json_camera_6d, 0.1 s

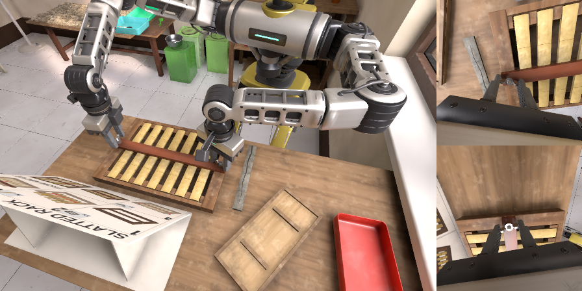R -312 -21 665, 1 63 77, 15 -77 63, 36. L 5 47 600, 2 63 78, -77 -48 41, 36. Base. Camera 553, -2 -63 -77
{"right": {"position": [-0.312, -0.021, 0.665], "rotation": [-0.988, -0.113, 0.101, 0.152, -0.766, 0.625], "gripper": 0.036}, "left": {"position": [0.005, 0.047, 0.600], "rotation": [-0.635, 0.606, -0.479, -0.772, -0.484, 0.412], "gripper": 0.036}, "base": [0.000, 0.000, 0.000]}

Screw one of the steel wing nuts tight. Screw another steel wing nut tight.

{"right": {"position": [-0.312, -0.022, 0.666], "rotation": [-0.987, -0.120, 0.107, 0.161, -0.765, 0.624], "gripper": 0.027}, "left": {"position": [0.006, 0.047, 0.600], "rotation": [-0.642, 0.602, -0.475, -0.766, -0.489, 0.416], "gripper": 0.027}, "base": [0.000, 0.000, 0.000]}
